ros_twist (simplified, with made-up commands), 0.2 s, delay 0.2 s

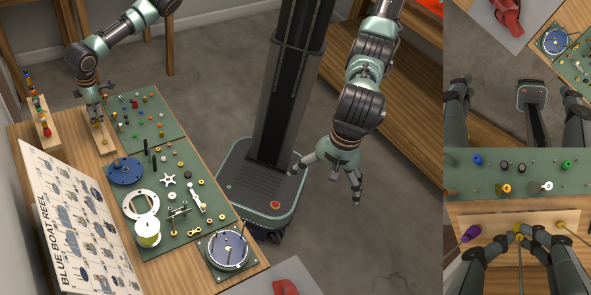R 514 -506 60, 0 0 -100, 62 78 0, 4, tips 0 -11 146, 12 12 147, -12 9 147. L 657 237 311, 0 0 -100, 0 -100 0, 126, tips 0 75 145, 12 -74 147, -12 -74 147. Base. Camera 1242 185 1007, -63 -21 -75, -39 92 7

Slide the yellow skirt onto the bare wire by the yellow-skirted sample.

right_twist: {linear: {x: 0.000, y: 0.000, z: 0.000}, angular: {x: 0.00, y: 0.00, z: 0.00}}
right_gripper: {position: 0.015}
right_thumb: {thumb_x: 0.000, thumb_y: -0.017, thumb_z: 0.000}
right_index: {index_x: 0.000, index_y: 0.016, index_z: 0.000}
right_middle: {middle_x: 0.000, middle_y: 0.020, middle_z: 0.000}
left_twist: {linear: {x: 0.000, y: 0.000, z: 0.000}, angular: {x: 0.00, y: 0.00, z: 0.00}}
left_gripper: {position: 0.126}
left_thumb: {thumb_x: 0.000, thumb_y: 0.000, thumb_z: 0.000}
left_index: {index_x: 0.000, index_y: 0.000, index_z: 0.000}
left_middle: {middle_x: 0.000, middle_y: 0.000, middle_z: 0.000}
cmd_vel: {linear: {x: 0.000, y: 0.000}, angular: {z: 0.00}}
